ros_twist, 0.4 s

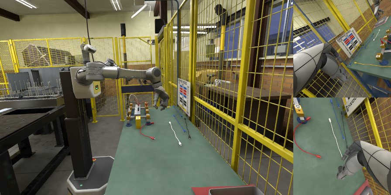R 653 -503 1077, -25 -38 -89, 79 45 -42, 12, tips 16 31 122, 18 71 124, 7 47 80, -11 43 72. L 575 476 1111, 37 -31 -88, -67 56 -48, 13, tips 16 -30 122, 18 -71 123, 7 -47 81, -10 -44 71. Base. Camera 550 -1419 1369, 3 97 -22, 100 -4 -4

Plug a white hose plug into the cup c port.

right_twist: {linear: {x: 0.071, y: -0.032, z: -0.033}, angular: {x: -0.56, y: -0.22, z: -0.36}}
right_gripper: {position: 0.012}
right_thumb: {thumb_x: 0.000, thumb_y: 0.000, thumb_z: 0.000}
right_index: {index_x: 0.000, index_y: 0.000, index_z: 0.000}
right_middle: {middle_x: 0.000, middle_y: 0.000, middle_z: 0.000}
right_ring: {ring_x: 0.000, ring_y: 0.000, ring_z: 0.000}
left_twist: {linear: {x: 0.000, y: 0.001, z: 0.000}, angular: {x: 0.00, y: 0.00, z: 0.00}}
left_gripper: {position: 0.013}
left_thumb: {thumb_x: 0.000, thumb_y: 0.000, thumb_z: 0.000}
left_index: {index_x: 0.000, index_y: 0.000, index_z: 0.000}
left_middle: {middle_x: 0.000, middle_y: 0.000, middle_z: 0.000}
left_ring: {ring_x: 0.000, ring_y: 0.000, ring_z: 0.000}
cmd_vel: {linear: {x: 0.000, y: 0.000}, angular: {z: 0.000}}
